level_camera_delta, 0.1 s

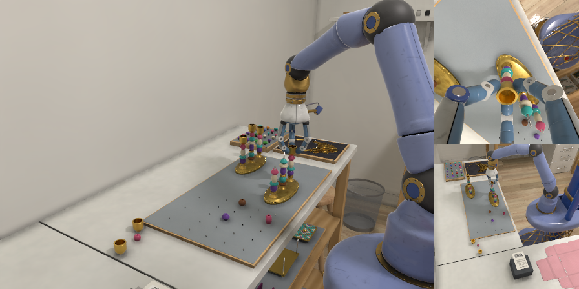R 236 375 1036, 0 100 0, -11 0 -99, 22, tips 0 -18 146, 17 9 147, -17 10 146. Base. Camera 1330, 0 33 94, 100 0 0

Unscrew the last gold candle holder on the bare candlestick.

R500500500500500501485t500511495i484490491m515494492 B500500500
